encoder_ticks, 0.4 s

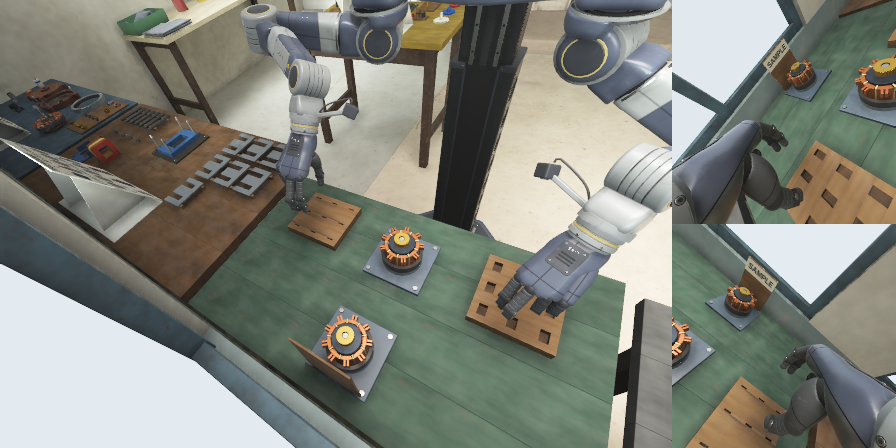R joints 69 97 -91 123 64 -63 59, 442 -215 961, 0 1 -100, 100 8 0, 70, tips 15 4 124, 24 89 125, 6 89 125, -10 40 66, -22 39 60. L joints 72 62 -76 112 63 -75 7, 463 242 922, 0 0 -100, -91 43 0, 64, tips 15 -7 124, 23 -86 125, 6 -86 125, -10 -40 66, -21 -39 60. Torso joints 537. Base. Camera 780 165 1441, -46 -45 -77, -53 83 -17
2830,3147,1018,3453,2777,1327,2717,70,15,4,124,24,89,125,6,89,125,-10,40,66,-22,39,60,2869,2749,1182,3324,2764,1191,2122,64,15,-7,124,23,-86,125,6,-86,125,-10,-40,66,-21,-39,60,537,0,0,2048

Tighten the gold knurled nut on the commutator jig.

done
